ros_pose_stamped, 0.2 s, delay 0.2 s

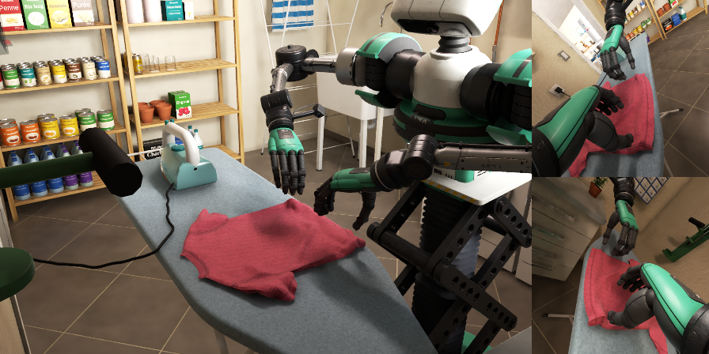R 414 -91 947, 11 25 -96, 35 90 27, 52, tips 14 13 124, 21 80 125, 4 80 125, -13 81 122, -28 83 109. L 410 80 947, 8 -24 -97, -34 91 -26, 52, tips 15 -13 124, 21 -80 125, 4 -81 125, -12 -81 122, -28 -83 109. Base. Camera 963 750 1388, -45 -80 -38, -87 50 -2
right_pose: {position: {x: 0.4143, y: -0.0909, z: 0.9474}, orientation: {x: 0.183, y: 0.974, z: 0.132, w: 0.031}}
right_gripper: {position: 0.0518}
right_thumb: {thumb_x: 0.0144, thumb_y: 0.0134, thumb_z: 0.1244}
right_index: {index_x: 0.0209, index_y: 0.0802, index_z: 0.1254}
right_middle: {middle_x: 0.0042, middle_y: 0.0802, middle_z: 0.1254}
right_ring: {ring_x: -0.0126, ring_y: 0.0812, ring_z: 0.1217}
right_little: {little_x: -0.0279, little_y: 0.0833, little_z: 0.1093}
left_pose: {position: {x: 0.4104, y: 0.0802, z: 0.9473}, orientation: {x: -0.175, y: 0.976, z: -0.129, w: 0.020}}
left_gripper: {position: 0.0521}
left_thumb: {thumb_x: 0.0148, thumb_y: -0.0132, thumb_z: 0.1243}
left_index: {index_x: 0.0213, index_y: -0.0800, index_z: 0.1254}
left_middle: {middle_x: 0.0037, middle_y: -0.0806, middle_z: 0.1252}
left_ring: {ring_x: -0.0125, ring_y: -0.0811, ring_z: 0.1219}
left_little: {little_x: -0.0278, little_y: -0.0833, little_z: 0.1095}
base: {forward: 0.0000, left: 0.0000, turn_left: 0.000}

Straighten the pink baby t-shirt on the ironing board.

right_pose: {position: {x: 0.4091, y: -0.0906, z: 0.9447}, orientation: {x: 0.179, y: 0.975, z: 0.132, w: 0.028}}
right_thumb: {thumb_x: 0.0148, thumb_y: 0.0140, thumb_z: 0.1244}
right_index: {index_x: 0.0209, index_y: 0.0798, index_z: 0.1255}
right_middle: {middle_x: 0.0042, middle_y: 0.0800, middle_z: 0.1253}
right_ring: {ring_x: -0.0127, ring_y: 0.0816, ring_z: 0.1217}
left_pose: {position: {x: 0.4054, y: 0.0796, z: 0.9450}, orientation: {x: -0.171, y: 0.977, z: -0.128, w: 0.016}}
left_gripper: {position: 0.0520}
left_thumb: {thumb_x: 0.0149, thumb_y: -0.0131, thumb_z: 0.1243}
left_index: {index_x: 0.0214, index_y: -0.0798, index_z: 0.1253}
left_middle: {middle_x: 0.0037, middle_y: -0.0811, middle_z: 0.1252}
left_ring: {ring_x: -0.0125, ring_y: -0.0813, ring_z: 0.1218}
left_little: {little_x: -0.0277, little_y: -0.0832, little_z: 0.1095}
base: {forward: 0.0001, left: 0.0000, turn_left: 0.000}
